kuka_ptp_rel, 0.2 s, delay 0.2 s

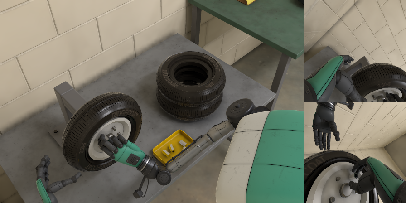R joints 63 31 -98 94 109 72 -99, 588 -26 301, 99 -16 -1, 11 61 78, 28, tips 15 26 124, 24 69 125, 6 69 125, -10 41 58, -22 41 52. L joints 29 13 -3 73 96 -43 10, 646 126 274, 19 -98 -1, -98 -19 1, 96, tips 15 21 118, 21 -115 119, 4 -115 120, -13 -116 117, -28 -113 96. Torso joints 268. Base. Camera 25 358 1208, 45 -50 -74, -77 -64 -4

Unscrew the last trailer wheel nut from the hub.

R: PTP_REL {A1 -4.25, A2 -9.24, A3 6.77, A4 -8.93, A5 1.18, A6 9.45, A7 19.43}
R: GRIP(28.9)
R: SET_ring({ring_x 0.0, ring_y -2.1, ring_z 2.8})
R: SET_little({little_x -0.4, little_y 0.8, little_z 0.9})
L: PTP_REL {A1 0.01, A2 0.03, A3 -0.02, A4 0.07, A5 -0.04, A6 0.02, A7 0.10}
